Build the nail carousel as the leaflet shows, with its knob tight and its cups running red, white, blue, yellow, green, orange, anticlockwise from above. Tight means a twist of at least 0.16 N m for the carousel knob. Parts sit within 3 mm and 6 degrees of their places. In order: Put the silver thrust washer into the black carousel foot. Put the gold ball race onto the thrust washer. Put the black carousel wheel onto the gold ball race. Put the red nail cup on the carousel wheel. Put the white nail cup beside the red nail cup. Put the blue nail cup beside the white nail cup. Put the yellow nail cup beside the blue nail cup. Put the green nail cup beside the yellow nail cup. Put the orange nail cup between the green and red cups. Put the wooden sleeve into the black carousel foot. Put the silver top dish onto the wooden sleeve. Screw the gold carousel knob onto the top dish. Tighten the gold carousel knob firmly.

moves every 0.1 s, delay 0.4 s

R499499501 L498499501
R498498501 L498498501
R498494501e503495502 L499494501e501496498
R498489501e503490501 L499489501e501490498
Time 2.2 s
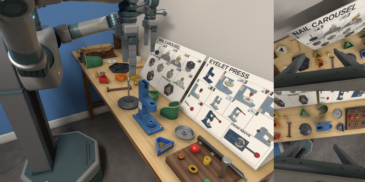C531 R491575416500600500523500403128e425504361 L520590529500600500523500403128e460558579

R499482501e503483501 L499483500e501484498
R498478500e503478501 L498478500e501479499
R499472500e503474502 L498472501e501474498
R498468501e502472503 L498467501e500470497
R499466501e502472503 L498466501e500470496
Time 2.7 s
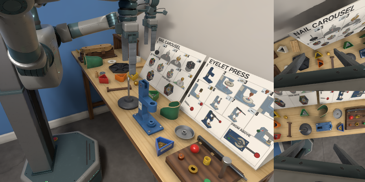C531 R491572416500600500523500403128e425501361 L520587529500600500523500403128e460555579

R498468501e502473503 L498469501e501472497
R499471501e502473502 L499472501e501474497
R499474501e503474502 L499474501e501475498
R499473501e503474502 L499474501e501475498
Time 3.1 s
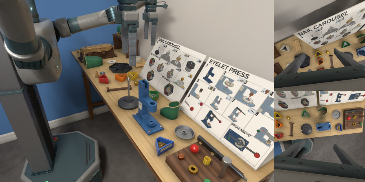C531 R491564416500600500523500403128e425495362 L520579529500600500523500403128e460548579

R498474501e503475501 L498474501e501475499
R498473501e503474501 L498473501e501474498
R498472501e503473502 L498472501e501473498
R499472501e503473502 L498473501e501474498
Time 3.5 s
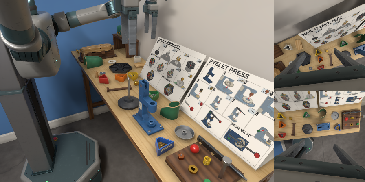C531 R491554416500600500523500403128e425485362 L520569529500600500523500403128e460539578

R499473501e503474502 L498474501e501475498
R498473501e503475502 L498473501e501475498
R498474501e503475501 L499474501e501475498
R498473501e503474501 L499473500e501474498
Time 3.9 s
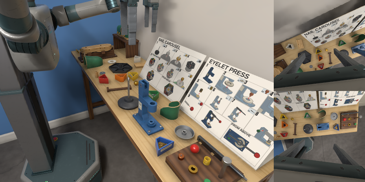C531 R491545416500600500523500403128e425476362 L520560529500600500523500403128e460530579

R498473500e503473501 L498473500e501474498
R499473501e503473502 L498473501e501474498
R499473501e503474502 L498474501e501475498
R498473501e503474502 L498473501e501475498
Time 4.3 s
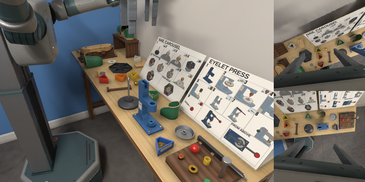C531 R491536416500600500523500403128e425468362 L520551530500600500523500403128e460521579

R498472501e503474502 L498472501e501474498
R498473501e503474501 L498473501e501474498
R498473501e503474502 L498473501e501474498
R498474501e504475502 L498474501e501475498
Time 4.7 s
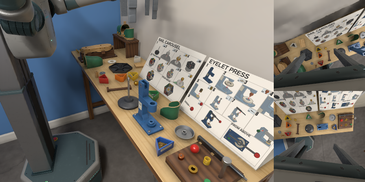C531 R491527416500600500523500403128e425458362 L520542529500600500523500403128e460512579

R498477501e504476501 L498477501e501477499
R499482501e505479500 L498482501e501481500
R499488501 L499489501
hold
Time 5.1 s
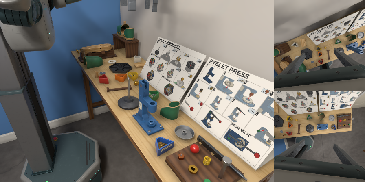C531 R491517416500600500523500403128e425447362 L520532529500600500523500403128e460501579

hold
hold
hold
hold
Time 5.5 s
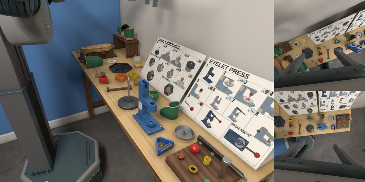C531 R491513416500600500523500403128e425442361 L520528530500600500523500403128e460496579

R498499499499501499500
R499500495498502499500
R501502489497505498500
R503504483496507497500
R505506476494510496500
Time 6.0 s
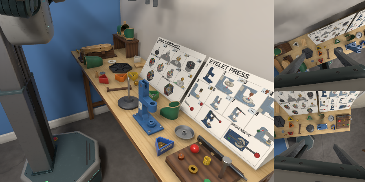C531 R491513416500600500523500403128e425442361 L520528529500600500523500403128e460496579

R506508470492512495500
R507509466490514494500
R508510463490515494500
R508510462490516494500
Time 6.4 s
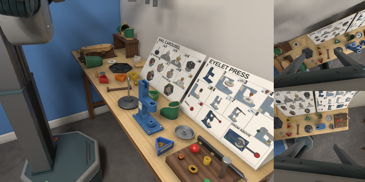C531 R492514413502600497518497402128e424442361 L520528529500600500523500403128e460496579

R507510461489516494500e501502497
R507510461489516493500e505507494
R507510461489516493500
R508510462490516493500
